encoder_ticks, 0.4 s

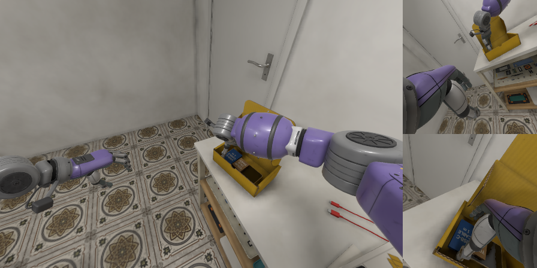R joints 100 17 -96 72 43 -82 113, 626 -92 824, 4 8 -100, 68 -73 -3, 91, tips 15 -6 124, 21 100 126, 4 100 126, -12 101 121. L joints 69 92 -72 121 85 -13 -11, 429 293 890, 21 -15 -97, -79 55 -26, 56, tips 15 -12 125, 21 -82 125, 4 -83 126, -13 -82 122. Torso joints 425. Base. Camera 172 6 1314, 74 6 -66, 8 -100 0
3189,2245,958,2864,2535,1116,3332,91,15,-6,124,21,100,126,4,100,126,-12,101,121,2837,3100,1226,3427,3020,1905,1920,56,15,-12,125,21,-82,125,4,-83,126,-13,-82,122,425,0,0,2048

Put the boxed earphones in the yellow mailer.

3273,2305,988,3046,2593,988,3361,91,15,-6,124,21,99,126,4,100,126,-12,100,121,2839,3102,1228,3429,3021,1904,1920,56,15,-12,125,21,-82,125,4,-83,126,-13,-83,122,424,0,0,2048
